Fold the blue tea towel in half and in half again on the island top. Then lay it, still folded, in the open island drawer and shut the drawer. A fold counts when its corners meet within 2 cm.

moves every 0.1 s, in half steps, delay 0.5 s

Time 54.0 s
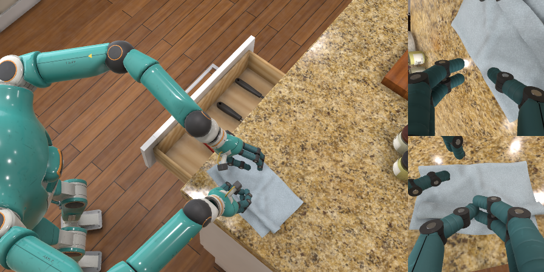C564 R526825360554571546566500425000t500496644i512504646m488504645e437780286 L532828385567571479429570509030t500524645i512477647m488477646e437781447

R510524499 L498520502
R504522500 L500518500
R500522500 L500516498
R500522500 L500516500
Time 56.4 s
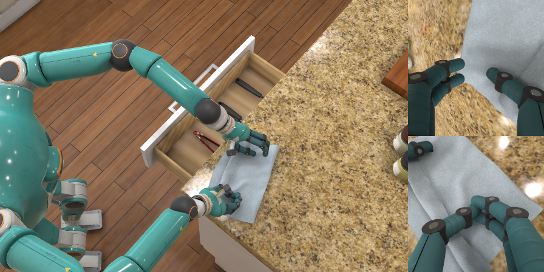C564 R518839363560570538553500415000t500499643i512502645m488502645e436779286 L538839400565573481427568509029t500523645i512477647m488477646e438788453

R472502519500502500500 L489506507
R478502518 L487506511
R480502516 L484506514t500507502
R485502512 L482506514
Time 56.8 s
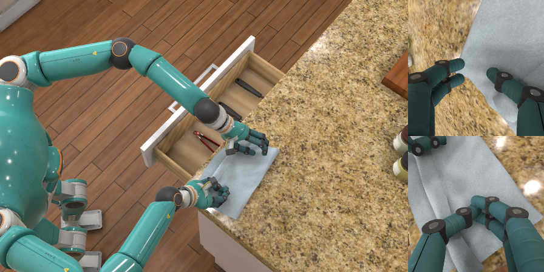C564 R509839368562570535550499413000t500499643i512502645m488502645e436778286 L537839401566573482427568508029t500523645i512477647m488477646e438788454

R487502513 L482506516
L489506513
R498502504
R500502500 L500508502
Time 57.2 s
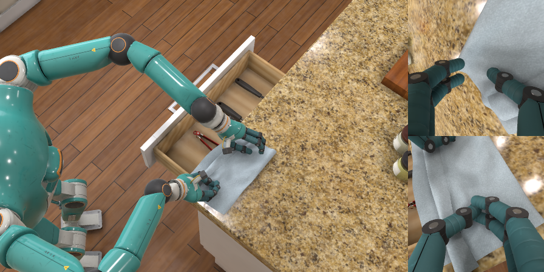C564 R502839373562570534549500413000t500499643i512502645m488502645e437777287 L535839402566573482427568508029t500523645i512477647m488477646e437786457

hold
hold
hold
hold
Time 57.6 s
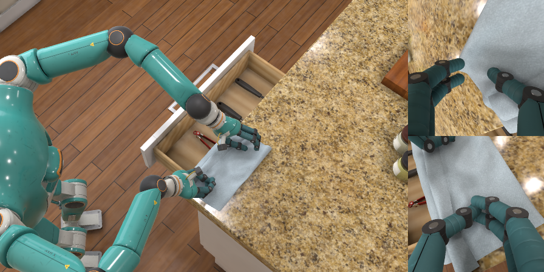C564 R500839375562570534549499413000t500499643i512502645m488502645e437777288 L531839405566573482427568508030t500524645i512477647m488477646e436784462

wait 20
Lt500506501
hold
hold
hold
hold
hold
hold
hold
hold
hold
hold
hold
hold
Lt500505501
hold
hold
hold
hold
hold
Lt500506502
hold
hold
hold
hold
hold
hold
hold
hold
Lt500505501
hold
hold
hold
R502502498 L498506504
R504502496
R506502497 L495506506
R506500497 L495504506
R504484498 L498492504
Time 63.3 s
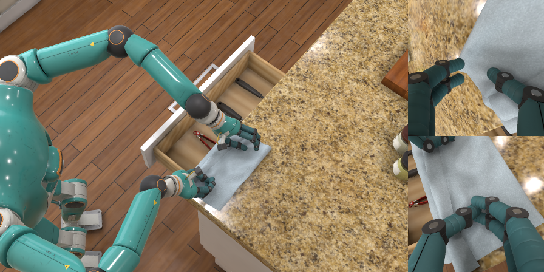C564 R500840375562571534549500413000t500499643i512502645m488501645e437777288 L531839405566573482427568508029t500524645i512477647m488477646e436784462

R502466498i500487493m500488494 L500478504t500510501i500496500m500496500
R498460500496500496500t500505496i500498497m500498497 L498470504t500518500i500487500m500488500
R494462501491498491500t500482502i500512500m500512501 L493472507498500496500t500510500i500488500
R483466504480494482500t500469503i500527502m500527502e497470514 L488478517499502490500t500504499
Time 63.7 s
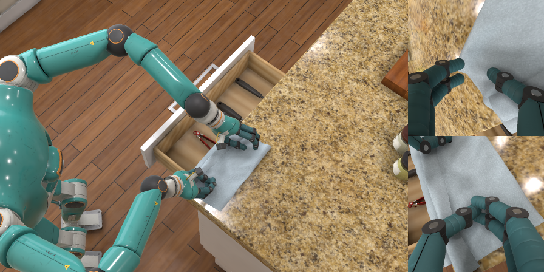C564 R500840374562571534549500413000t500499643i512502645m488501645e437777288 L531839406566573482427568508029t500523645i512477647m488477646e435784463

R473466509467490472500i500525502 L483482530499502486500
R467470513451490465500t500478501i500522501m500522501 L476484538498504484500t500498500
R463476512443492464500i500513500m500514500e513462568 L472488541498504482500t500499500
R462484514441494470500i500508500e513460584 L470494539500504482500e468494559
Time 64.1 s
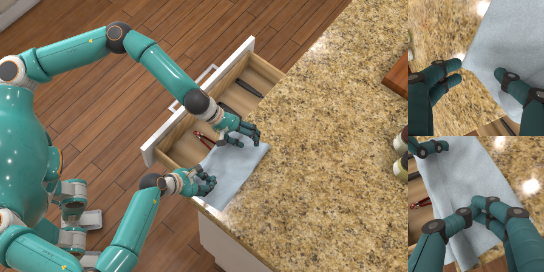C564 R500833374563570533549497413000t500498643i512503645m488503645e436775287 L530835407566573482427568508049t500537646i512470647m488470647e435782464

R462494516438498476500e514462600 L468500537500504482500
R459506526436500481500e513470624 L464506536498504480500
R456516536433502485500e509482644 L458514538498504480500
R455526542435504491500 L456520538500504480500
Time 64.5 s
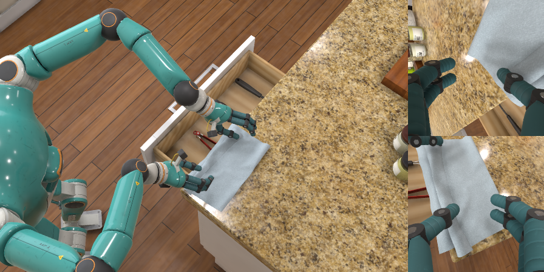C564 R494826375576562518550462422046t500467646i512530647m488529647e437768293 L526830413574565480436576508055t500537646i512465647m488465646e430779473

R457532542440504496500 L458522532500504480500
R469536531454504499500 L468528521499502486500
R482540520472504501500 L481532512499500490500
R495550506488504503500e502530542 L496544502
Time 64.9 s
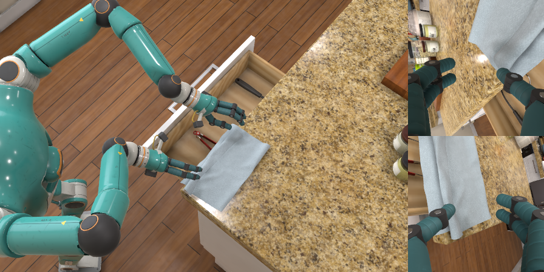C564 R486825379586551493541423452055t500463646i512535647m488535647e439760314 L519830422582552478448585510055t500537646i512465647m488465646e423780487

R504558496 L505554494e504574502
R511548491500500500500 L511548489e502592500
R513536487 L515540491e503580494
R520520482 L524518482e512546483
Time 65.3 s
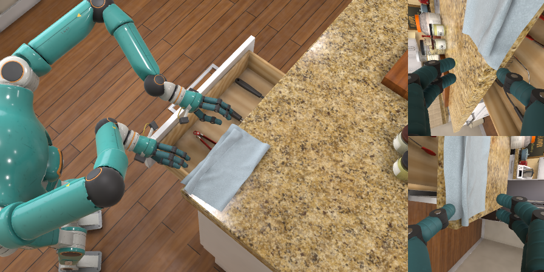C564 R478832387587541472538409484055t500463646i512535647m488535647e439763342 L511835428588542476460591510055t500537646i512465647m488465646e416788497

R524516478 L524514478
R518506486 L518504484
R506502497
hold
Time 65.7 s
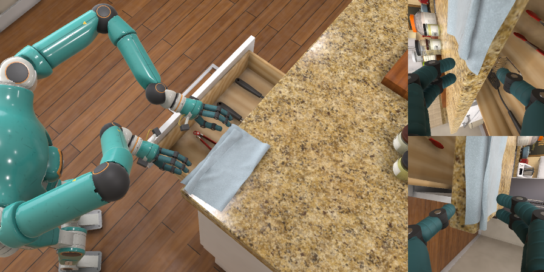C564 R479843386586540470538408487055t500463646i512535647m488535647e441770349 L512845427588541476461591510055t500537646i512465647m488465646e416803498

hold
R504498496 L504500496
R509498493 L511500493
R509498491 L513498489
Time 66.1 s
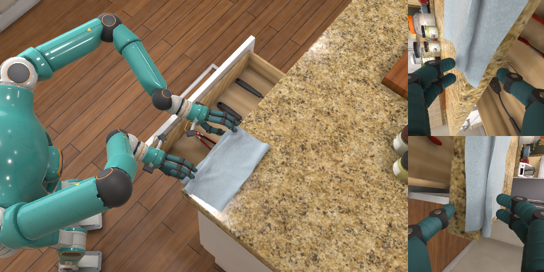C564 R483845382586540470538409487055t500463646i512535647m488535647e442772346 L516848423588541477461591510055t500537646i512465647m488465646e419809494

R509498491t500505500i500496500m500495500 L511496489t500496500i500504500m500504500
R504496496t500512500i500488500m500488500 L507494495t500488500i500512500m500512500
R500494500t500509500i500492500m500492500 L502494500t500488500i500512500
R498492502t500507499i500494499m500495499 L500492502t500493499i500505499m500504499
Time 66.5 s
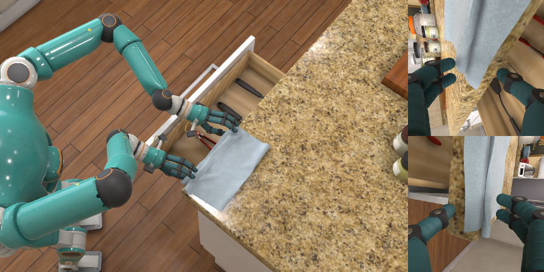C564 R483845382586540470538409487055t500463646i512535647m488535647e442772345 L517848423588541476461591510055t500537646i512465647m488465646e420809494

R500492502t500504500i500497500m500496500 L500490500t500484495i500510497m500510497
R500494502t500507498i500495499m500494499 L500490498t500477492i500516495m500516495
R498494502t500514495i500489497m500489497 L500490498t500477492i500516496m500516496
R498494500t500503500i500498500m500498500 L500488498t500485495i500510498m500510498
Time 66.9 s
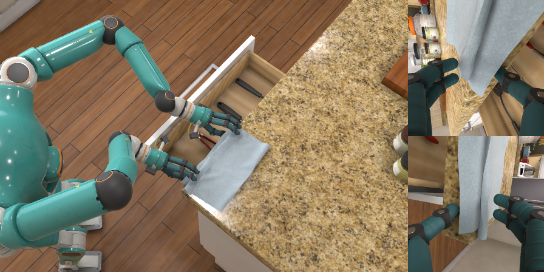C564 R485844381586540470538409487042t500470646i512529647m488529647e443771344 L519847421588541477460591511043t500532646i512471647m488471647e421809492

R498494500t500496502i500502501m500502501 L502488496t500496500i500502501m500502501
R500494500 L502490496t500504504i500496503m500496503
R500494500 L502490496t500505504i500495503m500495503
R500496500 L502494496t500504503i500496502
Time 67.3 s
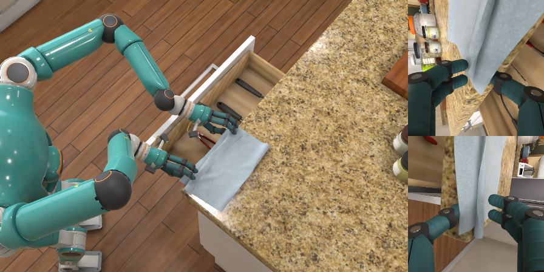C564 R485843381586540470538409487029t500477645i512523646m488523646e442770343 L518846422588542477460591511015t500517642i512485643m488485643e421808493

Lt500503502
Lt500512503i500491502m500491502
Lt500514503i500491501
Lt500515503
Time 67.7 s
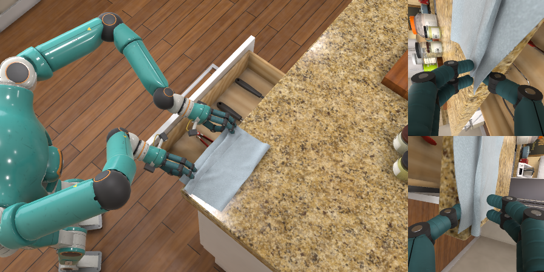C564 R484841382586540470538409487028t500477646i512523646m488522647e442769343 L518844422588541477460591511006t500512642i512488644m488488644e421807493

Lt500510501
Lt500503500
Lt500497499
Lt500494499
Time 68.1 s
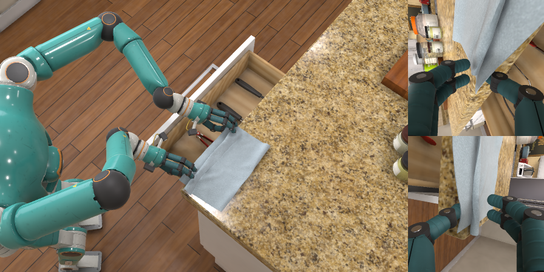C564 R484841382586540470538409487029t500476646i512523647m488523647e442769343 L518843422588541477460591511019t500519645i512482646m488482646e421807493

L500500502500508498500
R498498498500502498500 L499498506499516494500
R498496498 L499496508497520494500
R498496498498502498500t500503500i500498500m500497500 L499496506497520494500t500498500i500502500m500503500e482512518
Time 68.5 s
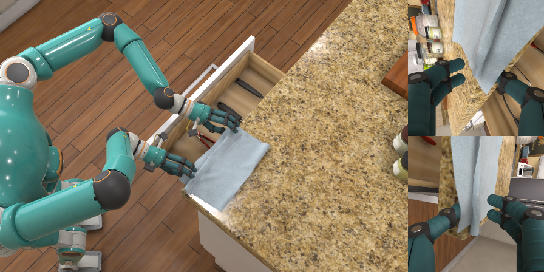C564 R484841382586540470538409487029t500476646i512523647m488523647e442769343 L518844422588541476461591510035t500530646i512477647m488478647e421807493

Rt500505500i500495500m500495500 L499496506498514496500t500495500i500505500m500506500
Rt500506500m500495500 L498500504e491516507
R500502500t500506500i500495500m500495500 L498500502t500495500i500505500m500506500
R500506502t500505500i500495500m500495500 L496506502t500495500i500505500m500506500
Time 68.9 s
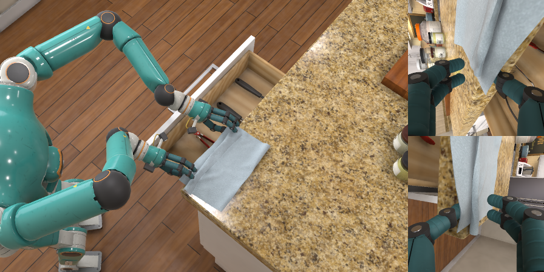C564 R484841381586540469537408486030t500476646i512523647m488523647e442769343 L518843422587538469464592513030t500525645i512477647m488478647e419807495

R500506502t500505500i500495500m500495500 L498504502t500495500i500505500m500506500e496516502
R498506502t500506500i500495500m500495500 L500506502t500495500i500505500m500506500e494522501
R498506502t500506500i500495500m500495500 L500506502t500495500i500505500m500506500
R498506502t500506500i500495500m500495500 L498506500500500498500t500495500i500505500m500506500
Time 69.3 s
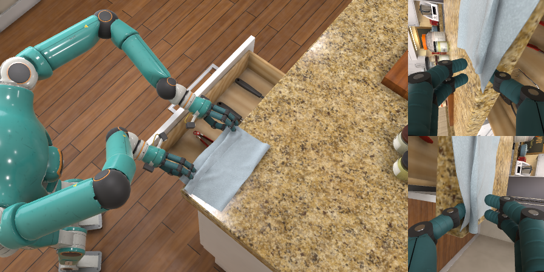C564 R484840381587539468537408487020t500481646i512519647m488518647e442769344 L518843423585536462467593515021t500520645i512481647m488483647e416809498

R498506500t500506500i500495500m500495500 L498506500t500495500i500505500m500506499e496520502
R500506500t500506500i500495500m500495500 L498504502t500495500i500505500m500506499e494520501
R500506500t500506500i500495500m500494500 L498506502t500495500i500505500m500506500e494516501
R500504500t500505500i500495500m500494500 L500504502t500495500i500505500m500505500e496512500
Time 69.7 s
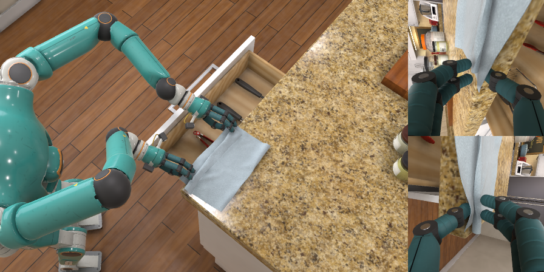C564 R483841381587539468537408487008t500488646i512513647m488513647e442770344 L517844424585536462467593515009t500514645i512487647m488489647e415812498

Rt500505499i500494499m500493499 Lt500494500i500506500e498510500
R502502500t500502499i500493499 Lt500498499i500507499
Rt500510495i500493497m500492496 Lt500491496i500508497m500508497
Rt500519490i500487493m500485492 Lt500482491i500515493m500515493
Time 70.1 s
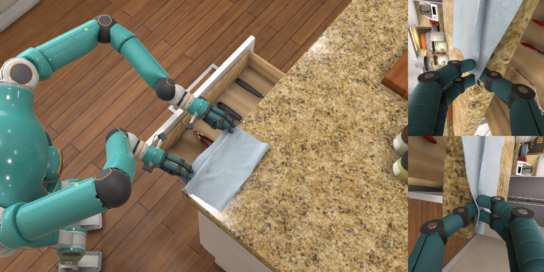C564 R483843382586539468537408487000t500494646i512508647m488508647e442771345 L517845424585536462468593515000t500509646i512492647m488496647e415816498

Rt500526485i500481490m500480489 Lt500474485i500521489m500520489
Rt500526485i500481490m500479489 Lt500474485i500521489
hold
hold
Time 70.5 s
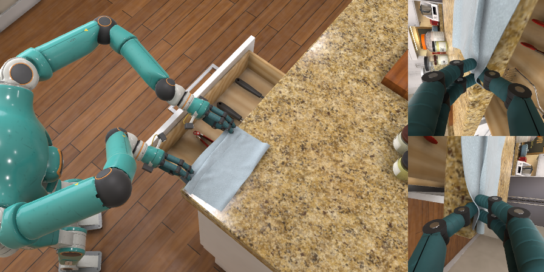C564 R483843382586539468537408487000t500494647i512506648m488506648e442771345 L516846424585536462468593515000t500509647i512493649m488496648e414818498

hold
R496490504 L496494504
R491480507 L491484505
R491472507t500523487i500484492m500481491 L493472505
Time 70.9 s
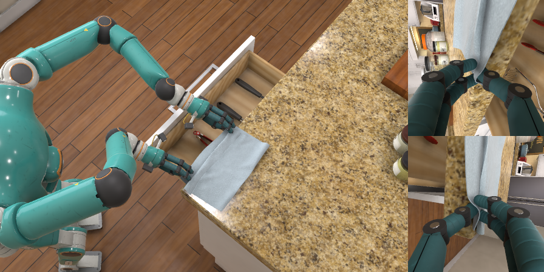C564 R483843382587539468537408487000t500495647i512505647m488506648e442771345 L517845424585535462468594515000t500507646i512493648m488498647e414817498

R496466504502500500500t500517491i500488494m500486493 L498462504
R500456500504498504500t500514493i500490496m500488495e490462477 L500456500501496506500
R504448498507494511500i500491496m500489495e488452459 L504448496501490514500
R507438493510492519500e487446434 L509436493502486522500
R509436489512490521500 L509434491503484524500
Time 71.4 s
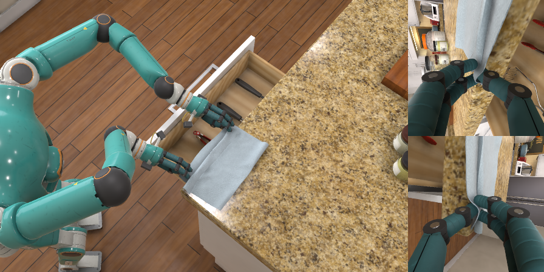C564 R482840383586539468537408487000t500495646i512505647m488506648e442770345 L515843425585536462467593515000t500507646i512494648m488498647e413816499

R507458493509492515500 L505458492502488516500
R502486498
L502500502
L502498502500500500500
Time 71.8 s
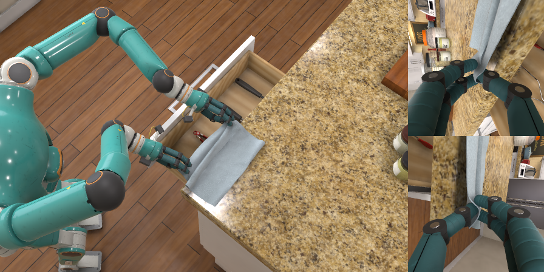C564 R482830383585545472542411485000t500495647i512506647m488506648e440763340 L516833425584542466460591513000t500507646i512494648m488498647e415808499

hold
hold
hold
hold
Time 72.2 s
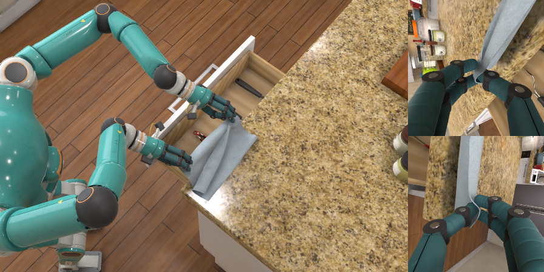C564 R483823382582554479551416482000t500495647i512506647m488506648e438756329 L517826424582550472451586511000t500507646i512494648m488498647e419799495

hold
R507462491502498504500 L507462491500498504500
R516424484503498506500 L516424484501496508500
R521408476503498508500e471458447 L520406478501496510500
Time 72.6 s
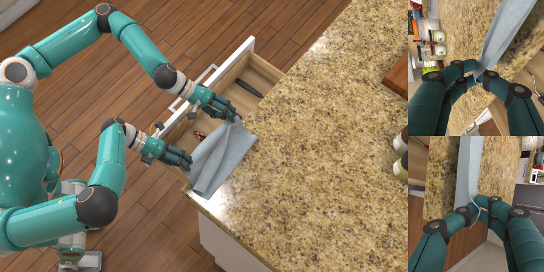C564 R483823382582554479551416482000t500495647i512506647m488506648e438756329 L517825423582550472451586511000t500507646i512494648m488498647e419799495

R521414476503498508500e471464451 L521414476501496510500
R522414478503498508500e472470455 L522414478501496508500
R525416476503498508500 L523414476501496508500
R525412472503498506500 L525412474501496508500
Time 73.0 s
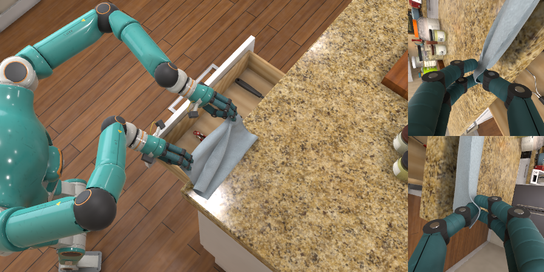C564 R484817381581555480552417482000t500495647i512506647m488506648e437755327 L518820423581552473449585510000t500507646i512494647m488498647e420797494

R527412471503498506500e486494464 L527410471501496508500
R529412469503498506500e493500471 L529410471501496508500
R530416467501498508500 L531414471501496506500
R532422467501500506500 L531418469502496504500
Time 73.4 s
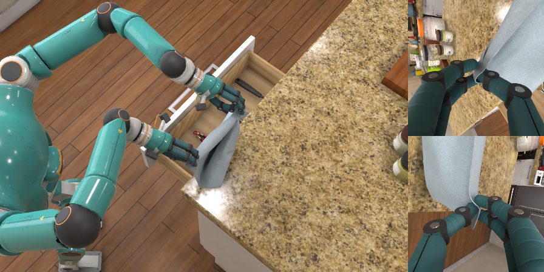C564 R489798376577561482558421481000t500495647i512506647m488506648e431747316 L522801418578558475442581509000t500507646i512494647m488498647e426786485

R534430467502500504500 L534430467500496502500
R536436464502500502500 L536436465497496492500
R540442460502500502500 L538446464494498481500
R542452462 L538456464491498473500
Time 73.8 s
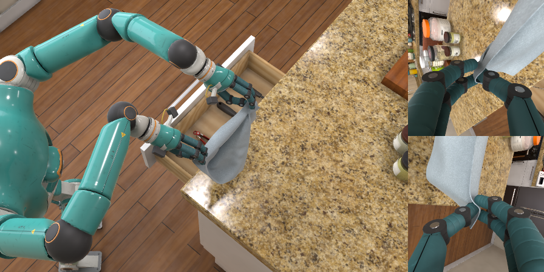C564 R494779369574566485563425480000t500495647i512506647m488506648e428745308 L528781411574563477437577508000t500507646i512494647m488498647e431775469

R540464464500498502500 L538464464489498467500
R538480468 L535480469489498467500
R533492471 L533496473491500473500
R529498477 L529502477494500477500
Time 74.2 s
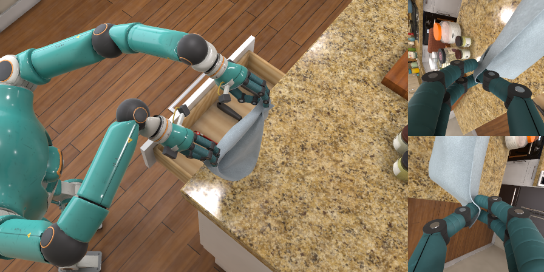C564 R502764362572569487566427479000t500495647i512506647m488506648e426744306 L536767403576562478438578506000t500507646i512494647m488498647e432765448

R524498480 L522502480496500481500
R513500489 L511502487497502488500
L504502496
L502500502498500500500
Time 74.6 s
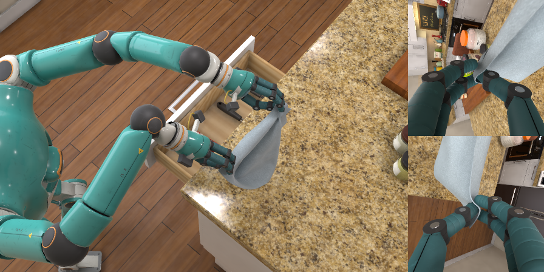C564 R510758354571570488567429479000t500495647i512506647m488506648e427744306 L544760396587541475457590499000t500507646i512494647m488498647e433766443

hold
hold
hold
R500500500
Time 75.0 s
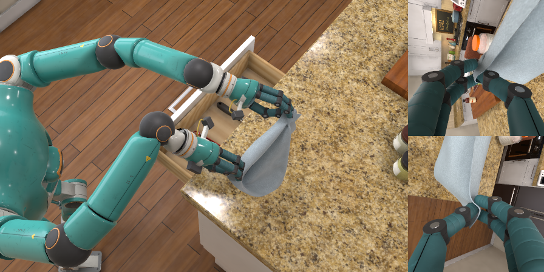C564 R515757351571570488567428479000t500495647i512506647m488506648e428746306 L548760392591531473467595497000t500507646i512494647m488498647e435770442

hold
hold
hold
hold
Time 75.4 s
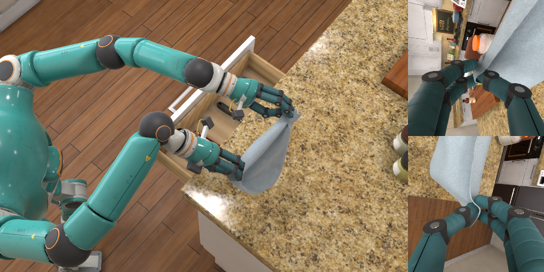C564 R515757351571569487567428479000t500495647i512506647m488506648e428746306 L548760392591531473467594497000t500507646i512494647m488498647e435770442

hold
hold
hold
hold
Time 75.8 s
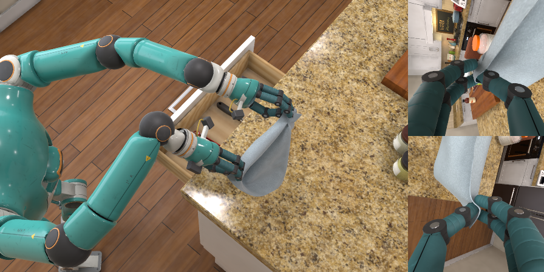C564 R515757351571569487567428479000t500495647i512506647m488506648e428746306 L548760392591531473467594497000t500507646i512494647m488498647e435770443

hold
hold
hold
hold
